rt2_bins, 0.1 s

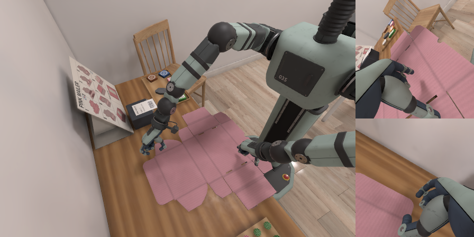R 680 -141 887, 4 35 -94, 97 -26 -5, 25, tips 13 13 91, 13 66 91, 5 37 62, -9 34 55. L 367 64 848, 0 0 -100, 0 100 0, 57, tips 13 8 104, 12 -87 105, 5 -37 63, -8 -34 56. Base. Camera 772 237 1528, -32 -57 -76, -84 55 -6

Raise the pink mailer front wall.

0 129 128 128 128 128 128 176 128 128 128 128 128 128 128 128 128 128 128 128 128 128 128 128 128 128 74 128 128 128 128 128 128 128 128 128 128 128 128 126 129 126
